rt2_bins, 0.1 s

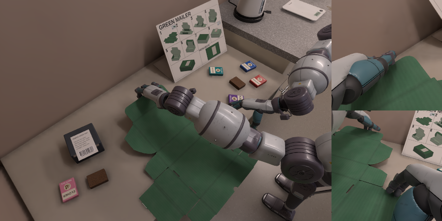R 469 296 826, 9 37 -92, 100 -3 9, 98, tips 22 2 154, 30 119 154, 7 122 154. L 804 510 857, 23 1 -97, -97 -3 -24, 0, tips 83 -118 99, 33 -101 130, 7 -105 138. Base. Camera 352 898 1628, 40 -43 -81, -72 -69 0

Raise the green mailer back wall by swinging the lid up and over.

0 128 128 128 128 129 128 38 128 128 128 128 128 128 128 128 128 128 128 129 128 127 128 255 128 128 128 128 128 128 128 128 128 128 128 128
